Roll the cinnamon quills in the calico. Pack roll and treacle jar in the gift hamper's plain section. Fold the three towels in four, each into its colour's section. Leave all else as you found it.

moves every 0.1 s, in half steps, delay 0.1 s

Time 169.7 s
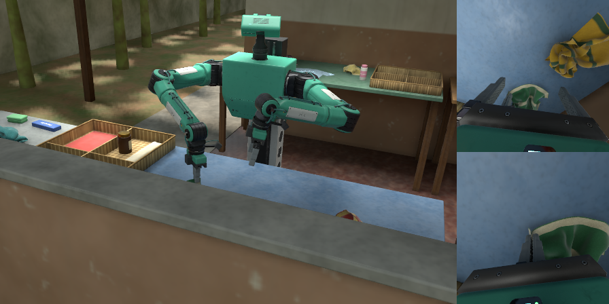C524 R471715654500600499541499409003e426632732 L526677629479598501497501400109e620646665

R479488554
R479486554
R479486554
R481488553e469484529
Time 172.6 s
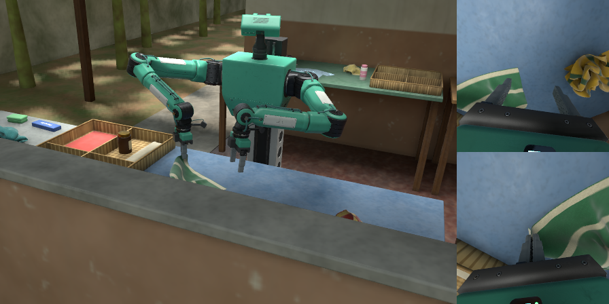C524 R456710697500600500541499409003e399622763 L511695643492600497537500407085e604653663

L463544537503480493500
L463544539503482495494
L464546541503482495500
L463546539503482495494
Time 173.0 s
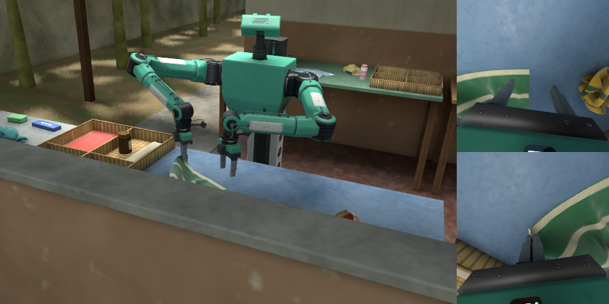C524 R456710697500600500541499409003e399622763 L502705651497600499551500414073e595658664

L465546536503484495500
L479530525502490498494
hold
L502498502500500500494
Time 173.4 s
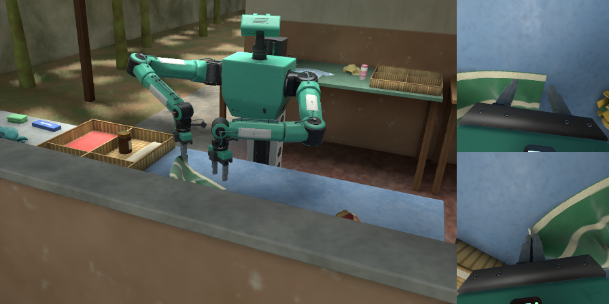C524 R455710697500600500541499409003e399622763 L496713657501600500559500419061e589661664

L502498502500500500500
L500498502500500500494
hold
L502500500500500500496
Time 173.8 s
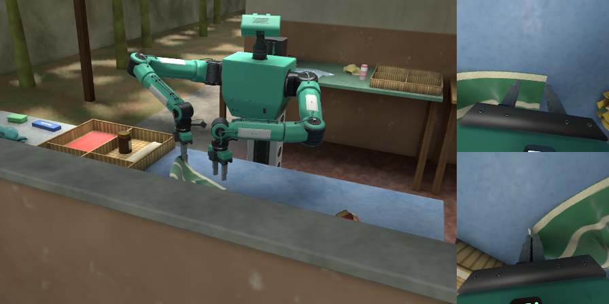C524 R456710697500600500541499409003e399622763 L496713657501600500559500419049e589661665

L504512499
L504524499500498502500
L506530499
L505530497498498500500
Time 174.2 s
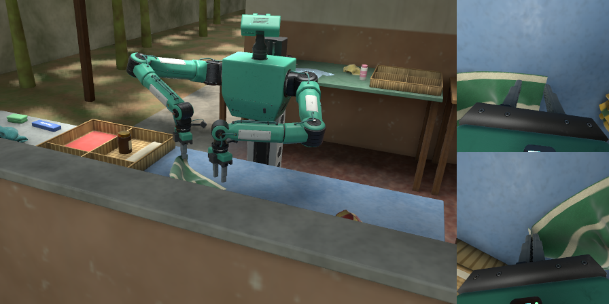C524 R456710697500600500541499409003e399622763 L497717657500600501560500420045e590664665

L504530499
L504526499
L502516500
hold
